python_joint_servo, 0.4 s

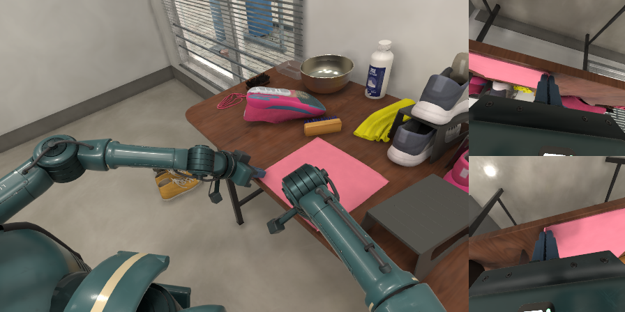R joints 91 97 -95 127 69 -80 78, 359 -445 16, 27 -20 -94, 70 71 5, 2. L joints 93 -19 -108 61 -116 39 -123, 515 -282 17, 50 -53 -69, 70 71 -4, 2. Torso joints 204. Camera -18 -404 579, 71 25 -66, 19 -97 -16
right.servo_j([1.588, 1.686, -1.653, 2.217, 1.211, -1.388, 1.359])
right.gripper.move(0.002)
left.servo_j([1.615, -0.339, -1.891, 1.067, -2.016, 0.677, -2.148])
left.gripper.move(0.002)
torso.move(0.204)

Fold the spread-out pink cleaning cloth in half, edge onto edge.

right.servo_j([1.597, 1.683, -1.634, 2.221, 1.230, -1.412, 1.355])
right.gripper.move(0.001)
left.servo_j([1.625, -0.328, -1.872, 1.074, -1.967, 0.686, -2.189])
left.gripper.move(0.001)
